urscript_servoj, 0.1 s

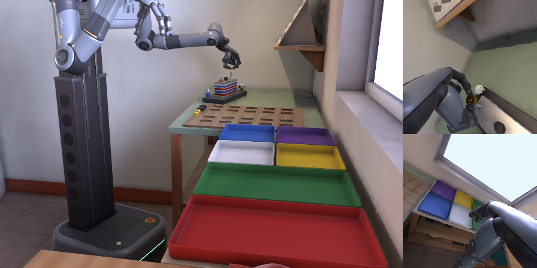R joints 11 18 -3 143 14 -115 20, 453 -246 1162, 0 0 -100, 100 0 0, 96, tips 17 -13 122, 29 106 123, 6 107 125, -18 107 121. L joints -24 31 21 111 7 -74 57, 341 613 948, 0 -1 -100, -38 -92 1, 8, tips 17 -29 107, 25 -61 109, 6 -45 66, -13 -42 58. Torso joints 787. Base. Camera 1195 -1297 1198, -46 85 -28, 88 47 0
servoj([0.1984, 0.3145, -0.0508, 2.5022, 0.2524, -2.0074, 0.3463]) # right
rq_move(0) # right
set_thumb([0.017, -0.013, 0.122]) # right
set_index([0.029, 0.106, 0.123]) # right
set_middle([0.006, 0.107, 0.125]) # right
set_ring([-0.018, 0.107, 0.121]) # right
servoj([-0.4224, 0.5425, 0.3720, 1.9289, 0.1262, -1.2995, 0.9978]) # left
rq_move(235) # left
set_thumb([0.017, -0.029, 0.107]) # left
set_index([0.025, -0.061, 0.109]) # left
set_middle([0.006, -0.045, 0.066]) # left
set_ring([-0.013, -0.042, 0.058]) # left
set_torso([0.787])
set_base([0.000, 0.000, 0.0000])

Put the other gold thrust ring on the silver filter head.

servoj([-0.4268, 0.5419, 0.3788, 1.9031, 0.1277, -1.2705, 0.9906]) # left
rq_move(255) # left
set_thumb([0.018, -0.032, 0.106]) # left
set_index([0.025, -0.057, 0.107]) # left
set_base([0.000, 0.000, -0.0005])
